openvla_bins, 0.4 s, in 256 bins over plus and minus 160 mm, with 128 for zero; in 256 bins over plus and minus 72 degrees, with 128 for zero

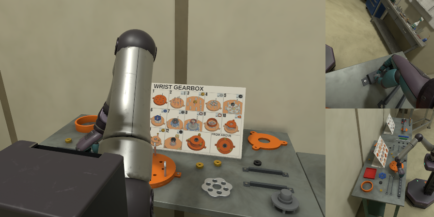R -268 211 944, 1 93 37, -92 16 -37, 0, tips 15 35 124, 16 57 125, 6 44 72, -10 40 64, -21 39 58. Base. Camera 586, -1 -93 -36

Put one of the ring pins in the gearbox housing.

142 105 125 128 131 129 0 129 128 127 128 128 128 128 128 125 128 128 125 128 128 126 128 128 128
